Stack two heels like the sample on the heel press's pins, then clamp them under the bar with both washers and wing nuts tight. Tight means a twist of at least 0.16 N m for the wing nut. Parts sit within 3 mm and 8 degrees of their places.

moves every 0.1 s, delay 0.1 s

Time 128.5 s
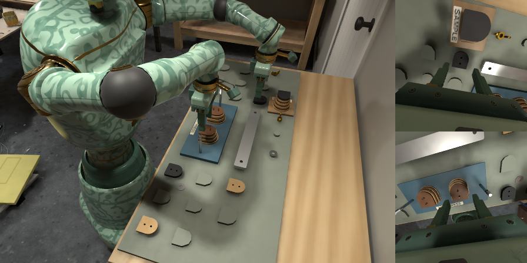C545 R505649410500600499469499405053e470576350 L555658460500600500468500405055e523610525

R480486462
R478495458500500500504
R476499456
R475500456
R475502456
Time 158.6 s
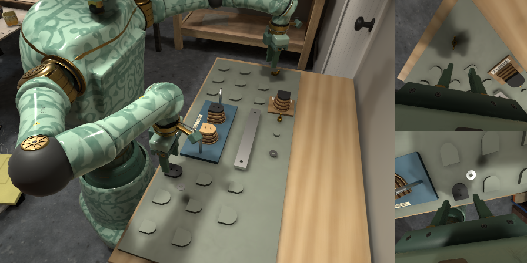C545 R481659379500600499468499405055e440590320 L571652496499600500520500402037e516604542

L517515518501498499500
L510517510
L505513504500500499500
L501508501
hold
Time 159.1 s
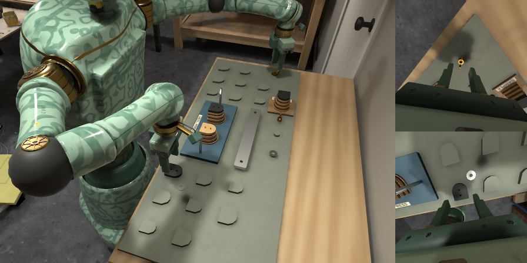C545 R481659379500600499468499405055e440590320 L578659503499600500523500403037e516608542

L499501500
L500500500
hold
hold
hold
R499505501501500500497
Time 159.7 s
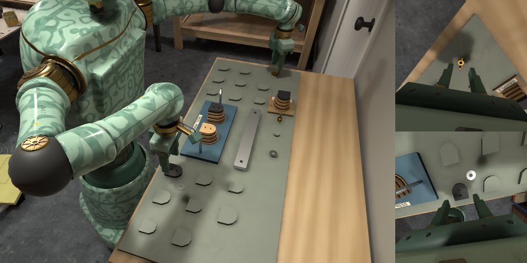C545 R481659379500600499468499405055e440590320 L578660503500600500523500403037e516609542

R500511501501499500495
R500515500
R500515500
R500513500
R499511500
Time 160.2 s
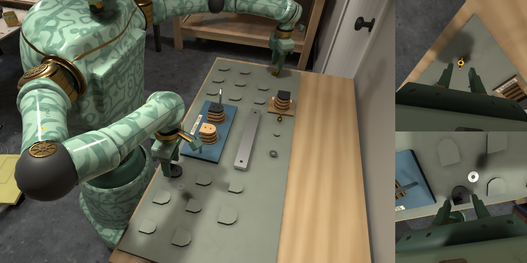C545 R481665379500600500469500405050e441593320 L578660503500600500523500403037e516609542

R499507501
R500504501
R500502500
hold
hold
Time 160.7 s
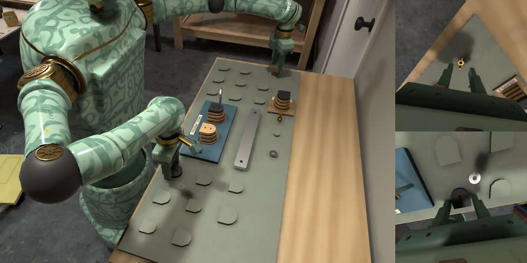C545 R481669379500600500469500405050e442595320 L578660503500600500523500403037e516609542

R499499500500500500483
hold
hold
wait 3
R500494501
R500486501
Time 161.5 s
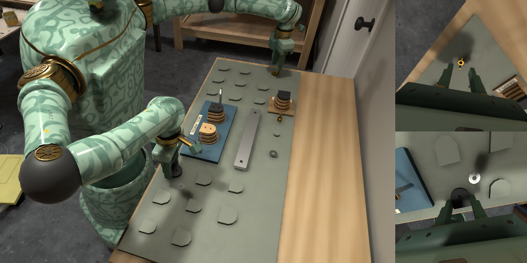C545 R481668379500600500469500405041e442595320 L578660503500600500523500403037e516609542

R500476500
R500467499
R501459500
R504456504
R513464516
